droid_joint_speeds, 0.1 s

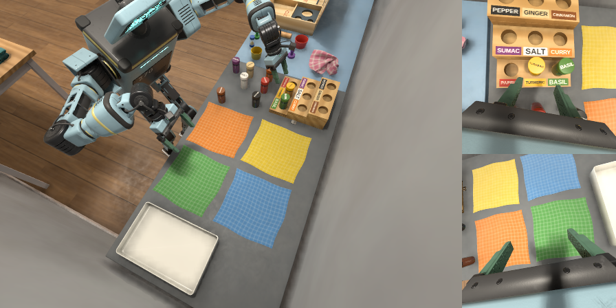R joints 134 51 -78 110 82 -85 45, 568 -217 203, 48 13 -87, 26 -97 0, 110. L joints -29 133 60 88 91 -62 42, 662 328 132, 46 2 -89, 3 -100 0, 63. Torso joints 327. Base. Camera 1007 -425 927, -31 32 -89, 78 63 -4

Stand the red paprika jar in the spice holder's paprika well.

[0.01, 0.00, 0.01, -0.01, 0.01, -0.01, -0.01, 0.00, 0.10, -0.22, 0.13, 0.65, -0.21, -0.37, 0.62, 0.43, -0.006, 0.000, 0.000, 0.00]
